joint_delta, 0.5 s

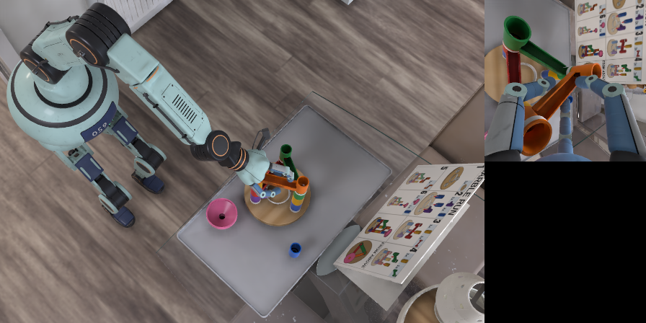R joints -4 28 99 82 20 -43, 639 129 974, 60 38 -71, 76 -54 35, 37, tips 0 -26 147, 23 13 147, -23 14 147. Torso joints 252. Camera 863 -337 2277, -24 31 -92, 79 61 1

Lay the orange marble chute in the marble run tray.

R500500500502500497471t500510498i489494497m511494497
